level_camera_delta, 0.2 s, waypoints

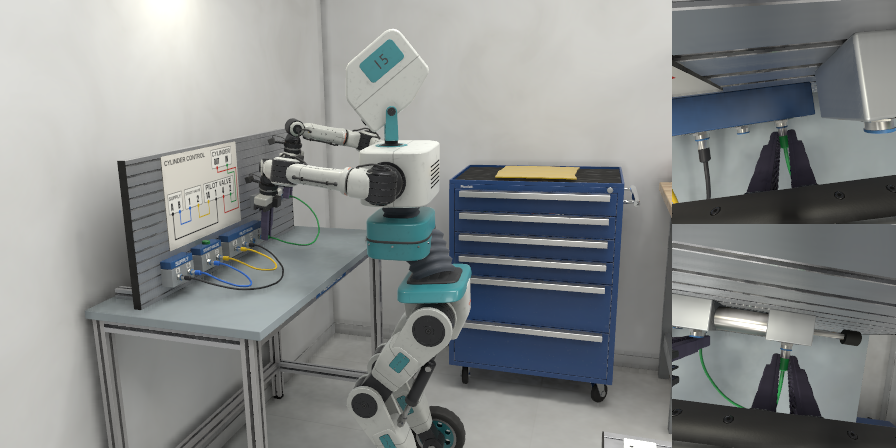R -202 439 2449, -16 98 7, 36 -1 93, 13. L -273 554 2276, -13 97 19, 37 -13 92, 13. Base. Camera 621, -1 22 97, 100 4 0

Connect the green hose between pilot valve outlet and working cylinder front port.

R488500504501500504487 L489500505502500502487 B500500500
